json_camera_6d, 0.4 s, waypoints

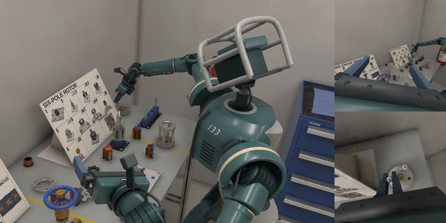R -257 -61 1819, -50 66 55, 33 -44 83, 11. L -144 115 796, -49 -40 77, 82 8 56, 110. Base. Camera 948, 9 -87 -49
{"right": {"position": [-0.257, -0.061, 1.819], "rotation": [-0.797, -0.604, -0.004, 0.332, -0.443, 0.833], "gripper": 0.011}, "left": {"position": [-0.144, 0.115, 0.796], "rotation": [0.291, -0.911, -0.293, 0.822, 0.081, 0.564], "gripper": 0.110}, "base": [0.000, 0.000, 0.000]}

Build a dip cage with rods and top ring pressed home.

{"right": {"position": [-0.258, -0.047, 1.828], "rotation": [-0.797, -0.604, -0.003, 0.332, -0.443, 0.833], "gripper": 0.000}, "left": {"position": [-0.144, 0.115, 0.796], "rotation": [0.291, -0.911, -0.293, 0.822, 0.082, 0.564], "gripper": 0.110}, "base": [-0.001, 0.000, 0.000]}
